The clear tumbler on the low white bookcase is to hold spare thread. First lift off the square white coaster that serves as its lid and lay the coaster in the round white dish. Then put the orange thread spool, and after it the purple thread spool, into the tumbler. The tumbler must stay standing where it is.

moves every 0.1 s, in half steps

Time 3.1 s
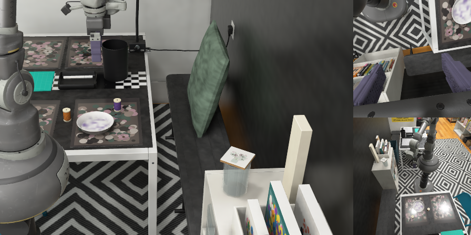C533 R440698640500600500491500600094e397598580

R500502500
R500510500
R500518500e500512500
R500530500e500524500
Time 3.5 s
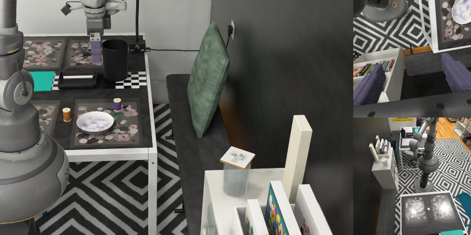C533 R440698640500600500491500600094e397599580

R500544500e500540498
R500558500e500550500
R500570500e502556504
R500572500e502558504
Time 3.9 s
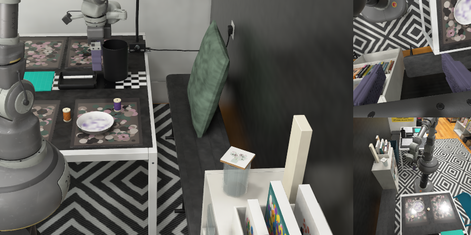C533 R440705640500600500491500600094e397606581

R498570500e500558502
R498566500e500558500
R498564498e500558500
R500564498e500558500
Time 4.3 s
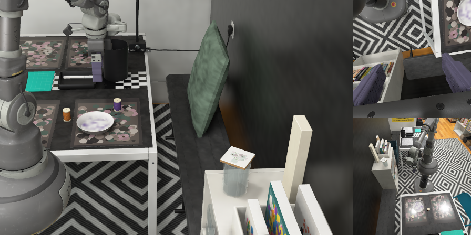C533 R440717640500600500491500600094e397615581

R500564500e500558500
R500560500e500558498
R500560500e500558500
R500562500e500558500
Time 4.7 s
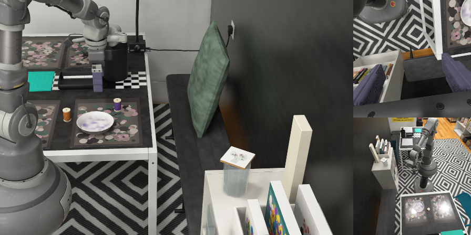C533 R440725640500600500491500600094e397624581

R500562500e500558500
R500564500e500558500
R500564500e500558500
R500564500e500558500
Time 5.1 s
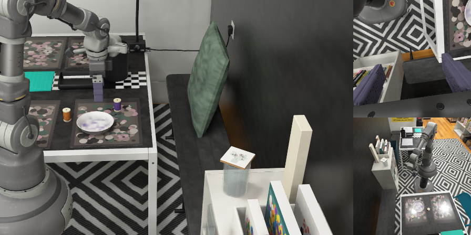C533 R440735640500600500491500600094e397633581

R500564500e500558500
R500560500e498558498
R500552500e496558494
R500540500e496548494
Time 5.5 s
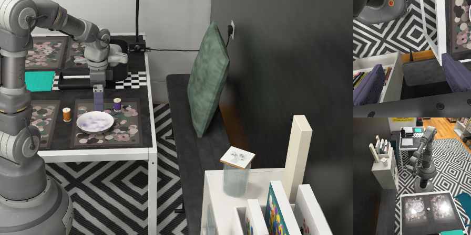C533 R440742640500600500491500600094e397642581

hold
R500516500
hold
hold
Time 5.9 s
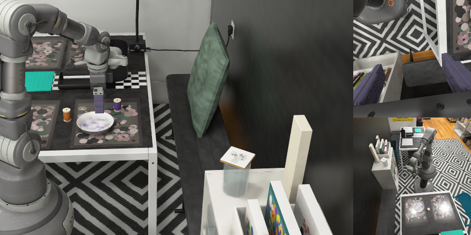C533 R440745640500600500491500600094e397646580

hold
hold
R518506484500494498500
R540504468502486498500
R568500448504476496500
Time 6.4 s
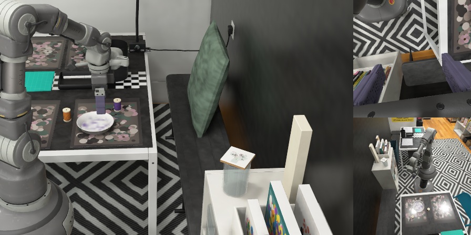C533 R442745639501600500489500599094e397646580

R588496433504466494500
R602494423504462492500
R610494415504458492500
R613494413504458490500
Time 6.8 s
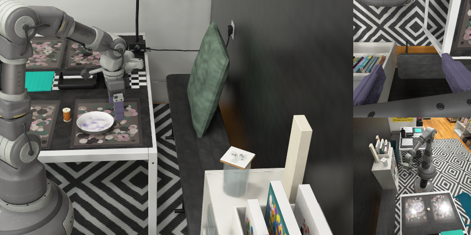C533 R455743630503600503472498596094e398646578

R615494413506458490500
R617494413506458490500
R617496413504456490500
R615496413504456490500
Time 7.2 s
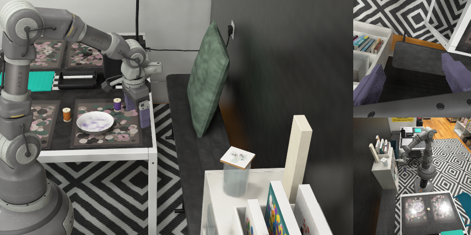C533 R475741615507599508448497586094e403646578

R614496415504456490500
R610496417506454490500
R608496419506454490500
R602496423506452490500
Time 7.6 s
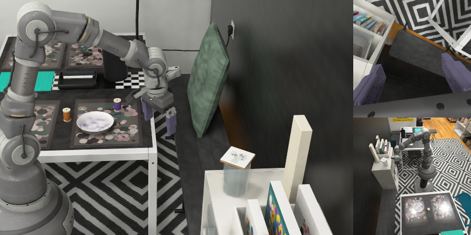C533 R493740602509599513429497570094e412648579

R596498427504454490500
R596498427504462490500
R600496423502472492500
R606496417
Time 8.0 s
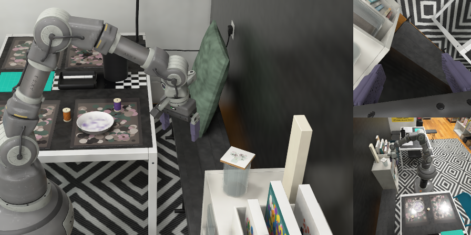C533 R506739592510598517416499554094e423652579

R610496415
R611496413
R613496413e600562481
R611496413e602570475
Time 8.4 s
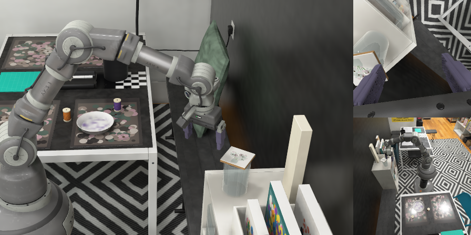C533 R526736577510598518413500550094e439660576

R608496415e600576467
R592498427e586572465
R574500442
R546502464
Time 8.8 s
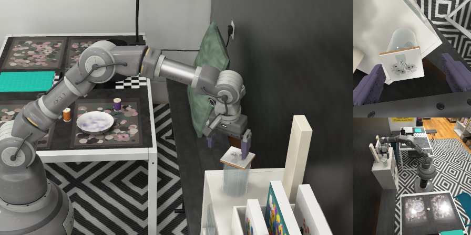C533 R542735565510598518413499550094e453671571

R524504482
hold
hold
hold
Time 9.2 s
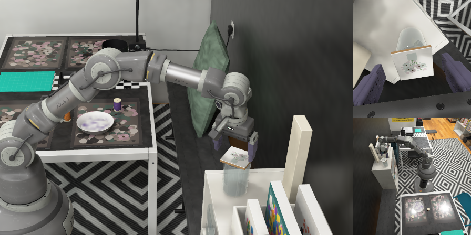C533 R545735563510598518413500550094e456674570

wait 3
R500506500
R500508500
hold
R500508500
hold
hold
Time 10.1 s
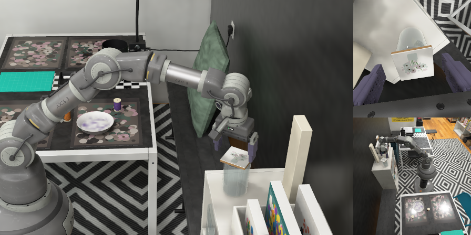C533 R545735563511598518413500550094e456674570

R506518512
R510530524502498500500
R514540530
R512542526
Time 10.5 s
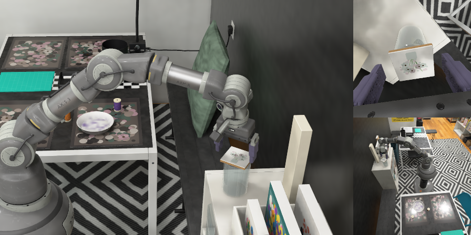C533 R546738566510598518413500550094e457676571

R508542518
R506538512
R502530508
R502520504
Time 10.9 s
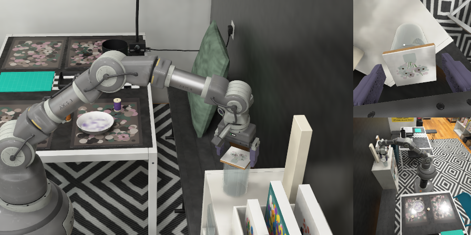C533 R547743568510598519413500549094e458677572

hold
hold
R500506500500500500466
hold
hold
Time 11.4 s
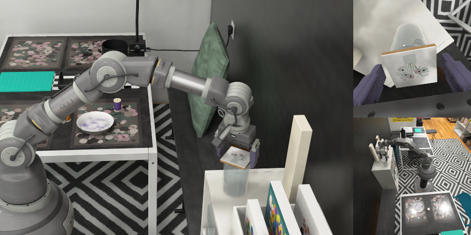C533 R547744568510598519413500549094e459678572

hold
hold
hold
R498500498
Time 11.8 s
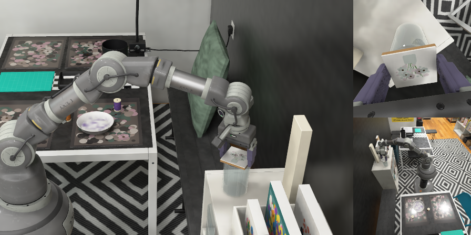C533 R547744568510598519413500549077e459678572

R496480494
R494458488
R492444486
R490442486
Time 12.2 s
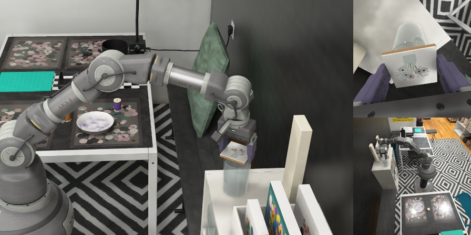C533 R547738567510598519413500549077e458676571

R494458490
hold
hold
hold
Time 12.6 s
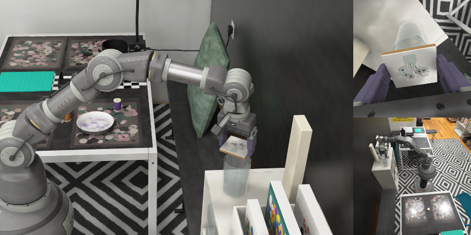C533 R546733566510598519413500549077e457675570

hold
R476506524500498500500
R454508550
R428508580500496500500
R415510599500494500500
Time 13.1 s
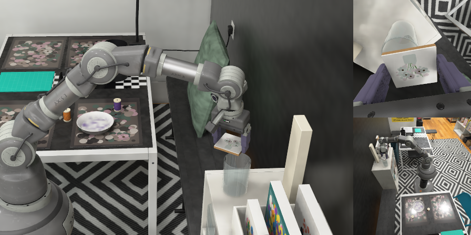C533 R541733572510598519413500549077e451670573

R407514607500494502500
R401518613500494502500e414442547
R401522615
R401526615500496502500
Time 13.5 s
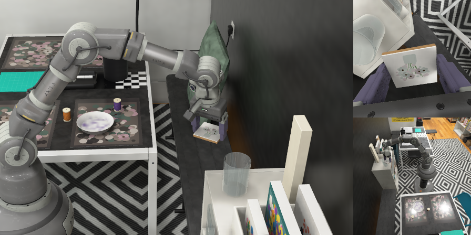C533 R526735589510598519411500546077e438660580

R401530613500494502500
R401534613500492502500
R401538613500492500500
R401542613500492500500
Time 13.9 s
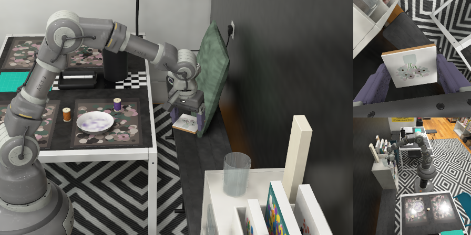C533 R511740607509598519410500543077e426655584

R401546611500492500500
R403548609500492502500
R403550609500492502500
R405550609500492502500
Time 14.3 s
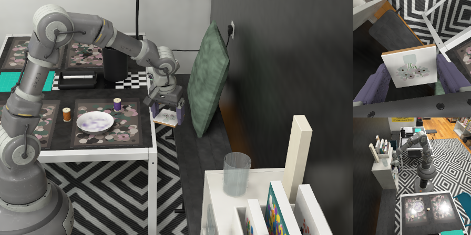C533 R497746622508598519408500540077e419652587

R405552609
R405552609502494500500
R405552609502494500500
R405552609502492500500
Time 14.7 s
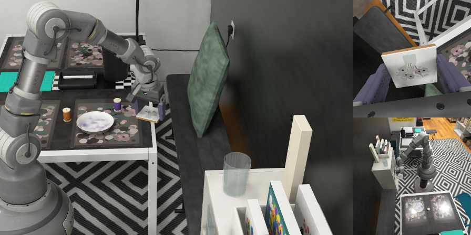C533 R480754641507598519407500536077e415652592

R405552609e482510550
R407554609500494500500
R407554609500492500500
R407556609500492500500
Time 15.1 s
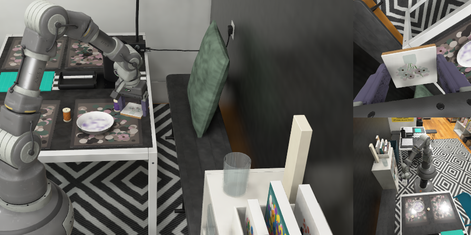C533 R465761658507598519406500533077e413654600

R409560609502492500500
R407564607502492500500
R409568607502492500500
R409572605502492500500
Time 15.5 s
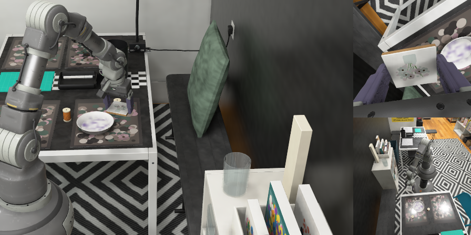C533 R451770675506598519404500529077e411658611

R411576601
R413578601502494500500
R415584597
R417588596502494500500
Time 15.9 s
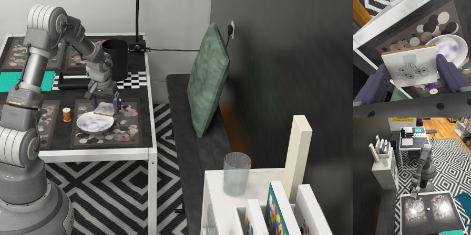C533 R437782690505598519403500526077e407666624

R419592592500494500500
R423592588502494500500
R434582574
R448568558502496500500e470558554
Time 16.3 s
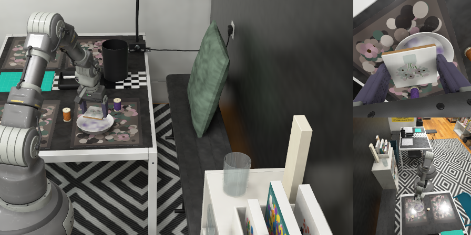C533 R425795704505598519403500523077e402678637

R468544538
R482526520
hold
hold
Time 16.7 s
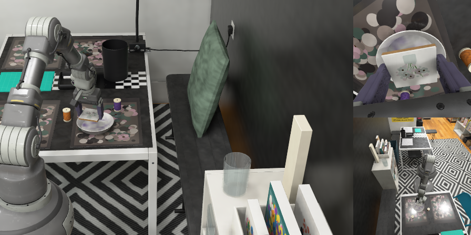C533 R421800709504598520402500522077e400682642

hold
hold
R508522514
R514538526
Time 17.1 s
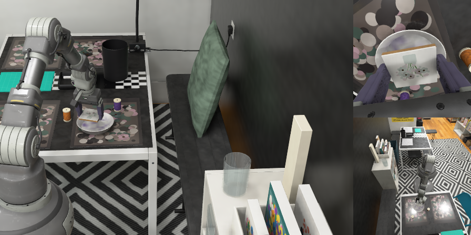C533 R421801710504598520402500522077e400683642

R516552532
R514556526502500500500
R508554518
R506550510
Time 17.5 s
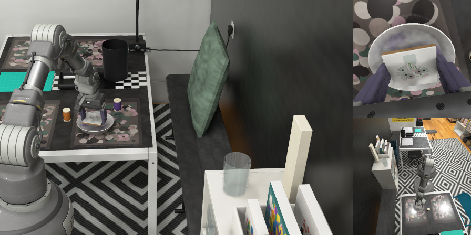C533 R423809714504598520402500522077e402690647

R502548506
R502546502
R500536500
R500522500500500498514
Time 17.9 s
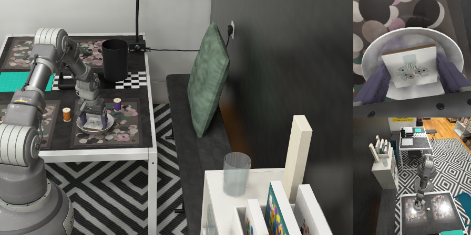C533 R423815715504598520402500522077e403695649

R500512500500500498507
hold
R500506500500500500500
hold
